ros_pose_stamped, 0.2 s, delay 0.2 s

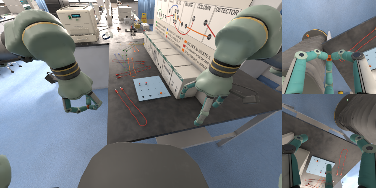R 351 -196 1033, -1 0 -100, -17 99 0, 123, tips 0 -69 147, 61 35 147, -60 35 147. L 328 210 1027, 0 0 -100, 96 29 0, 11, tips 0 14 132, 12 -5 132, -12 -7 132. Base. Head 3 45. Camera 106 4 1334, 70 4 -71, 5 -100 0
right_pose: {position: {x: 0.3511, y: -0.1957, z: 1.0330}, orientation: {x: 0.086, y: -0.996, z: 0.000, w: 0.003}}
right_gripper: {position: 0.1234}
right_thumb: {thumb_x: 0.0000, thumb_y: -0.0695, thumb_z: 0.1468}
right_index: {index_x: 0.0605, index_y: 0.0348, index_z: 0.1468}
right_middle: {middle_x: -0.0605, middle_y: 0.0347, middle_z: 0.1470}
left_pose: {position: {x: 0.3282, y: 0.2101, z: 1.0270}, orientation: {x: -0.597, y: -0.802, z: 0.000, w: 0.001}}
left_gripper: {position: 0.0113}
left_thumb: {thumb_x: 0.0000, thumb_y: 0.0141, thumb_z: 0.1322}
left_index: {index_x: 0.0121, index_y: -0.0054, index_z: 0.1323}
left_middle: {middle_x: -0.0119, middle_y: -0.0067, middle_z: 0.1315}
base: {forward: 0.0000, left: 0.0000, turn_left: 0.000}
head: {pan: 0.053, tilt: 0.785}

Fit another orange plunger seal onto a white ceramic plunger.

right_pose: {position: {x: 0.4736, y: -0.1568, z: 1.0255}, orientation: {x: 0.461, y: -0.887, z: 0.002, w: 0.003}}
right_gripper: {position: 0.0975}
right_thumb: {thumb_x: 0.0000, thumb_y: -0.0601, thumb_z: 0.1470}
right_index: {index_x: 0.0451, index_y: 0.0260, index_z: 0.1469}
right_middle: {middle_x: -0.0464, middle_y: 0.0269, middle_z: 0.1470}
left_pose: {position: {x: 0.3285, y: 0.2104, z: 1.0268}, orientation: {x: -0.597, y: -0.802, z: 0.001, w: 0.001}}
left_gripper: {position: 0.0082}
left_thumb: {thumb_x: 0.0000, thumb_y: 0.0122, thumb_z: 0.1318}
left_index: {index_x: 0.0103, index_y: -0.0047, index_z: 0.1313}
left_middle: {middle_x: -0.0104, middle_y: -0.0057, middle_z: 0.1304}
base: {forward: 0.0001, left: 0.0000, turn_left: 0.000}
